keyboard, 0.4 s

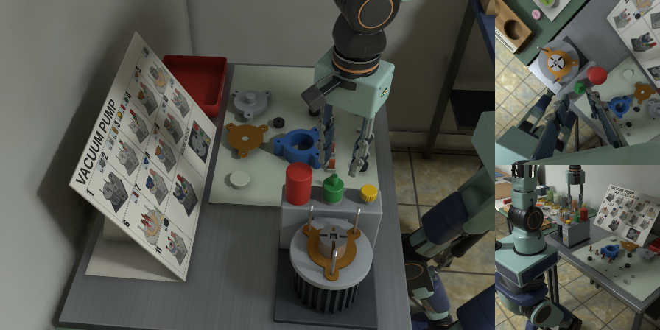R 137 623 603, 0 100 0, -84 0 55, 41. Base. Camera 873, -2 73 69, 100 2 0

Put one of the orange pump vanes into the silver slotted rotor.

> d8 f2 w49 e14 x5
